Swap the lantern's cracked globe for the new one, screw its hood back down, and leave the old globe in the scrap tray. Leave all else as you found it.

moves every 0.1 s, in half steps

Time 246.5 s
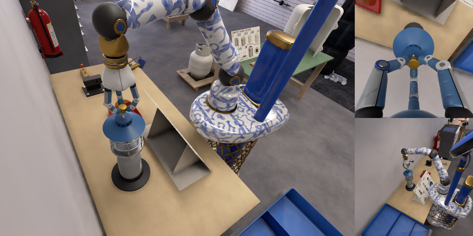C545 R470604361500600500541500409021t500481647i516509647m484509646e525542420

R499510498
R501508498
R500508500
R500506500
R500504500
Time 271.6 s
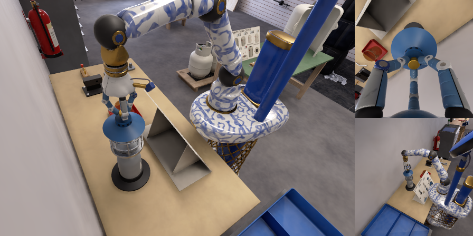C545 R469609361500600501440500420022t500481646i516509646m484509646e531540413

R500498500500508500500
R500498500500536500500
R500498500500564500500
R500498500500578500500
R500500500500580500500
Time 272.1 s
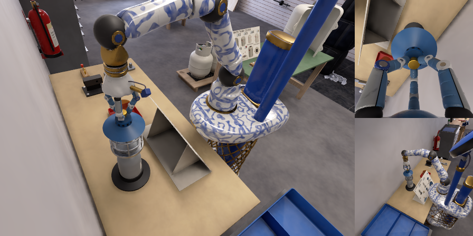C545 R469609360500600501414501450022t500481646i516509646m484510646e532540411

R500500500500580500500
R500498500500580500500
R500498500500580500500
R500498500500580500500
R500498500500580500500
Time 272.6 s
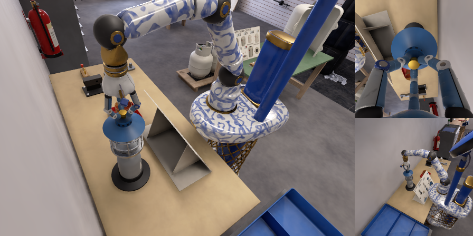C545 R469609360501600500402501522022t500481646i516509646m484510646e534540409

R500498500500580500500
R500500500500578500500i491497496m507494496
R500500500500578500500
R500498500500580500500
R500498500500580500500
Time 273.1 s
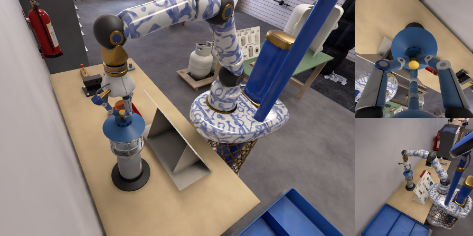C545 R469609360501600499443501582022t500481646i516509646m483510646e536540407

R502498501502580501500
R502498501502580501500
R500500500500580500500
R500498500500580500500
R500498500500580500500
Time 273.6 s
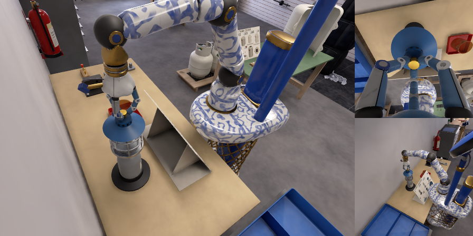C545 R469609360501600499515501599022t500481646i516509646m484509646e538540404

R500500500500578500500
R502498501500572500500
R500498500500544500500
hold
hold
